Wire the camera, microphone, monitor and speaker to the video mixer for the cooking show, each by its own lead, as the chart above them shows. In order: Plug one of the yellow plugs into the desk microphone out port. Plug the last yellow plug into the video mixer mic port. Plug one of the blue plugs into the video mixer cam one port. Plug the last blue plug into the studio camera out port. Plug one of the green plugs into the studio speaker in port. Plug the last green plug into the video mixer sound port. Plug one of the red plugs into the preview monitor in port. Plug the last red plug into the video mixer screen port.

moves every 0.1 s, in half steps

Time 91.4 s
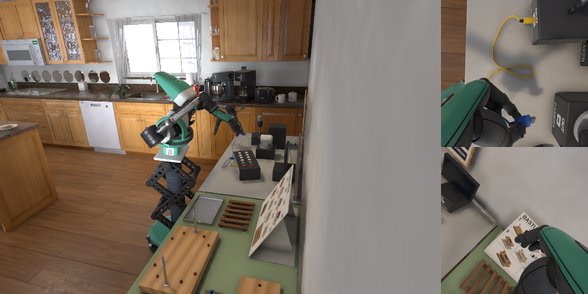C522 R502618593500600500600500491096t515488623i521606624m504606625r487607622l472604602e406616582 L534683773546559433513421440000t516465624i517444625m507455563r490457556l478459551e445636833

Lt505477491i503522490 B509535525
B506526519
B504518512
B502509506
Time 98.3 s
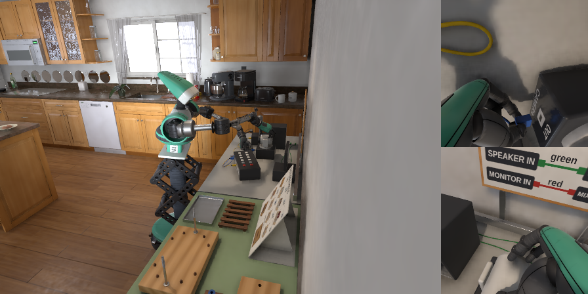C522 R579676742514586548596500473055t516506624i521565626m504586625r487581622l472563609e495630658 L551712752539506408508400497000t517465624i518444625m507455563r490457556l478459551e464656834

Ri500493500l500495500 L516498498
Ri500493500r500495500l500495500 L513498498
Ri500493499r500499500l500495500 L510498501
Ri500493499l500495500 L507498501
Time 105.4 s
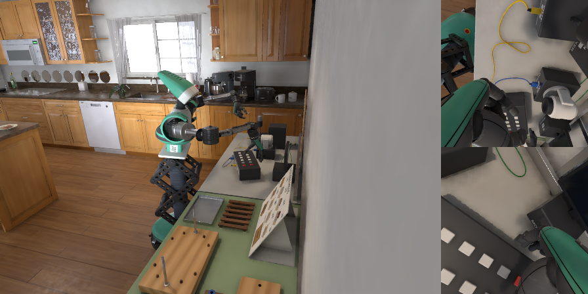C522 R544691674457590496590544508096t515488623i521605625m504606625r487607622l473601604e478630618 L541650788552522417532405495011t515472624i515434625m506457574r490460566l478460559e444634846

L498456520
hold
hold
hold
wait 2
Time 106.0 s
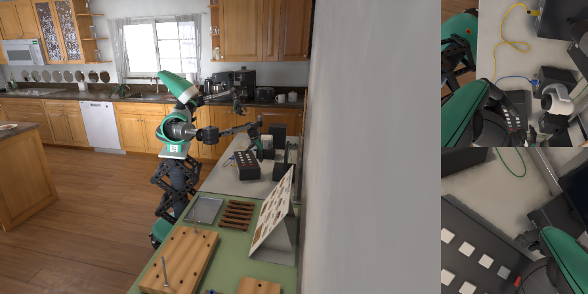C522 R544691674457590496590543508096t515488623i521605625m504606625r487607622l473601604e478630618 L541646790552521417532405496011t515472624i515434625m506457574r490460566l478460559e444633846

hold
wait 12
R500510506
R499522510e507502507
R499530510
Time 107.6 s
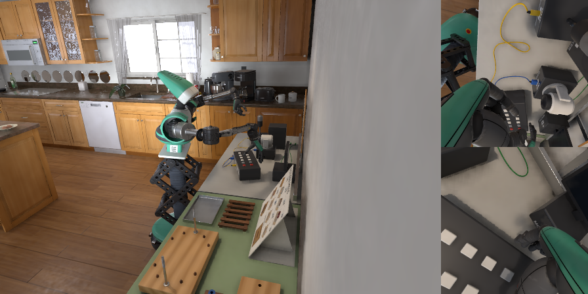C522 R544694675457590496590544508096t515488623i521605625m504606625r487607622l473602604e479631619 L541647790552521417532405496011t515472624i515434625m506457574r490460566l478460559e444633846

R499528504
R490518502
R477512498
R472504498
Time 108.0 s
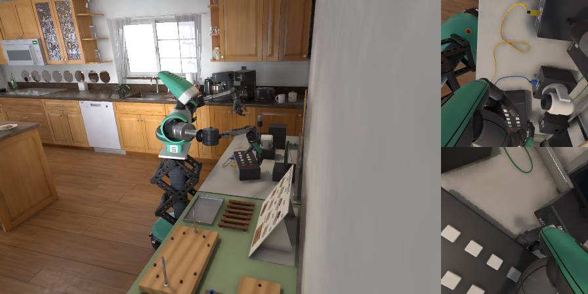C522 R541697675457590496590543508096t515488623i521607624m504607625r487607622l473602604e478632618 L541646790552521417532405496011t515472624i515434625m506457574r490460566l478460559e444634846

R470502497
R465502497500500503500
R459502497i500494502m500494501r501497501
R455502496i500491503m500491502r501495501
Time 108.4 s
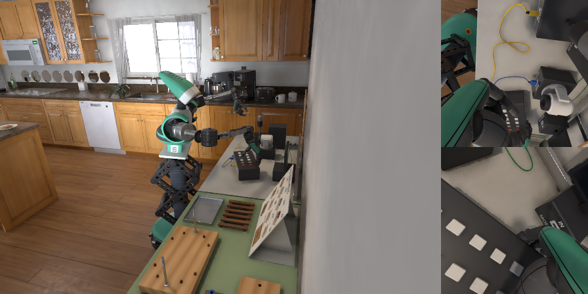C522 R538697675458591496591542508096t515488623i521614621m504614623r487612620l473602604e475632614 L542647790552521417532405496011t515472624i515434625m506457574r490460566l478460559e444634846

R450502497i500488505m500489503r501493502
R452504499i501487505m501488503r501492502
R459504503i501486505m501487503
R468504505i502485506m502487503r501493502
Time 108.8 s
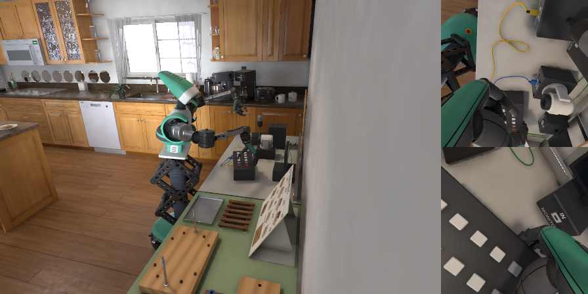C522 R532697673459591496591542507096t515488623i519612621m503612624r487609621l472602603e472632611 L541647790552521417532405496011t515472624i515434625m506457574r490460566l478460559e444634846

Ri502483506m502486503
Ri502482506m502485502r501493502
Ri503483506m502486502
Ri503484505r501497501
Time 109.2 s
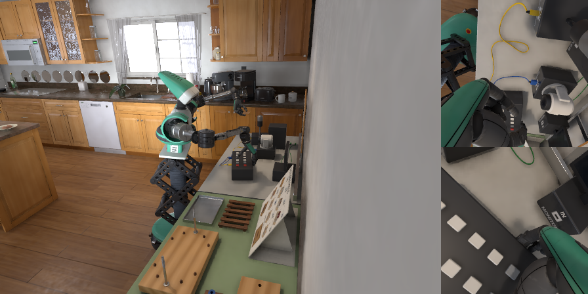C522 R532697673458591496591542506096t515488623i520607624m504606626r488603622l472602603e471632611 L541647790552522417532405496011t515472624i515434625m506457574r490460566l478460559e444634846

Ri503485504
Ri503485504r501500500
Rr500501500
Rr500502500
Rr499503499
Rm501491500
R485502508
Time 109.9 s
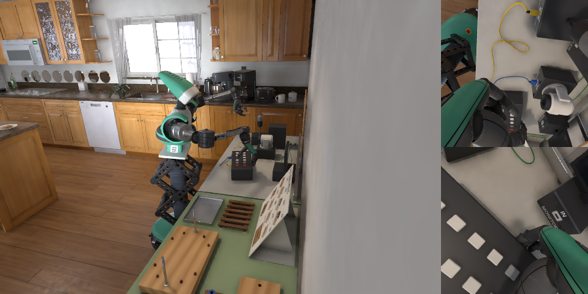C522 R532697673458591496591542506096t515488623i521606624m504605625r488606622l472603603e471632611 L541647790552521417532405496011t515472624i515434625m506457574r490460566l478460559e444634846

Rm502492500r500501500
Ri503485504m502492501
hold
Rm501493501
hold
Ri503484504
hold
R480502509
R476502511m501494501
R469502512e497494497
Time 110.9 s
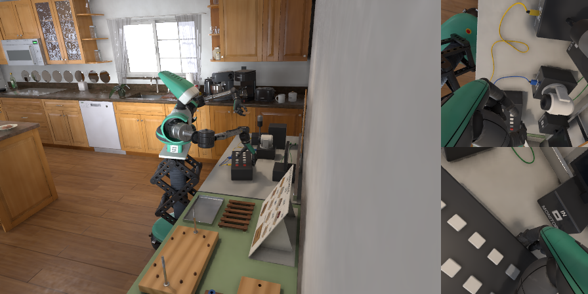C522 R531697673458591496591542506096t515488623i521608623m504607625r488607622l472603603e471632611 L541647790552522417532405496011t515472624i515434625m506457574r490460566l478460559e444634846

R465502514m501493502
R464502515i503481505
R464502515m501491502
R468502514
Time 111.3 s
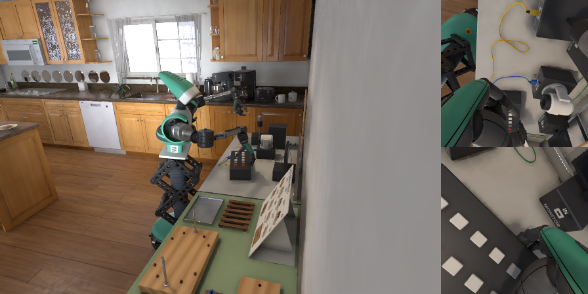C522 R528697674459591496591541505096t515488623i521610623m504609625r488607622l472603603e470631610 L542647790552522417532405496011t515472624i515434625m506457574r490460566l478460559e444634846

R472502512m502489502
hold
Ri503481505
Rm501489501
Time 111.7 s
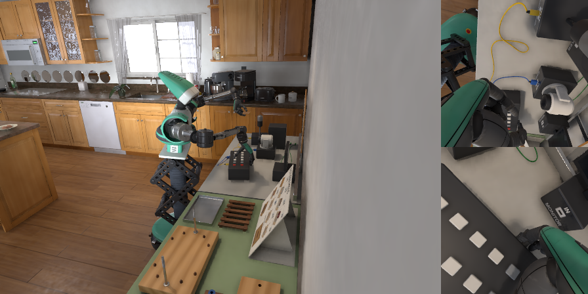C522 R527697675458591496591542506096t515488623i521608623m504607626r488607622l472603603e470631610 L541647790552522417532405496011t515472624i515434625m506457574r490460566l478460559e444634846

Ri503483504m501490501
hold
hold
hold
hold
Rm502492501
Rm502493501
hold
hold
hold
hold
Rm501494500
hold
hold
Ri503484504
Rm501494501
hold
Rm501495501
hold
hold
hold
hold
hold
hold
hold
hold
Rm501495501
hold
hold
hold
Rm501496501
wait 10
Rm501496501
hold
hold
hold
hold
hold
hold
hold
Ri502484504
hold
hold
hold
hold
hold
hold
hold
Ri503484504
hold
Rm501496500
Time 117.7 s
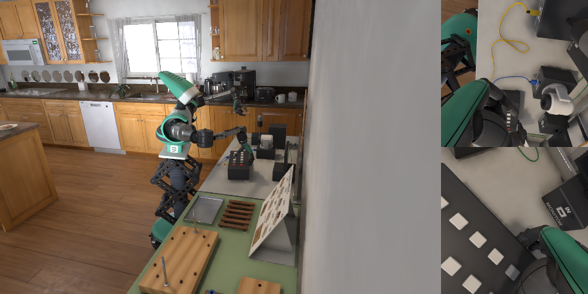C522 R527697675458591496590542506096t515488623i521607623m504606625r488607622l472603603e470631610 L541647790552521417532405496011t515472624i515434625m506457574r490460566l478460559e444634846

hold
hold
hold
hold
Rm501496501
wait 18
Rm501496501
hold
hold
hold
R507488504
R528474496501496501500t500509502i501486505m501498501r500497500l500497501
R549452477504496496500t500514502i500493502m500501500r500492500l500493504
